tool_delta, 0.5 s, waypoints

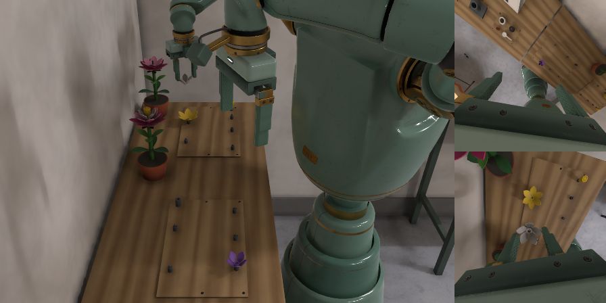R -133 636 1378, 1 100 0, 90 0 45, 47. L 28 370 633, 0 100 0, -44 0 90, 110. Base. Camera 858, 0 56 83, 100 -1 0

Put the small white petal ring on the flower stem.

R608441452500500543493 L500500500
